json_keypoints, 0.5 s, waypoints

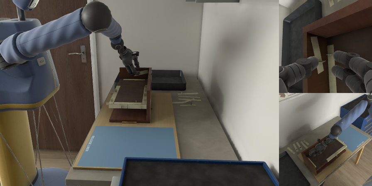R 683 199 210, 38 57 -73, -10 -76 -64, 25, tips 0 -24 177, 15 24 178, -15 22 179. Base. Camera 815 -1462 649, -6 94 -34, 100 7 0
{"arm": {"points": [636.9, 131.4, 297.8, 685.3, 216.2, 224.6, 680.7, 182.3, 195.8], "thumb": [0.0, -24.0, 176.9], "index": [15.2, 23.9, 178.2], "middle": [-15.2, 22.5, 178.7]}, "base": [0.0, 0.0, 0.000]}

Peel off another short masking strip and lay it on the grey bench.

{"arm": {"points": [642.4, 137.6, 302.3, 679.0, 210.8, 213.8, 683.3, 193.9, 204.0], "thumb": [0.0, -13.3, 172.6], "index": [15.2, 15.9, 175.4], "middle": [-15.2, 13.0, 175.7]}}
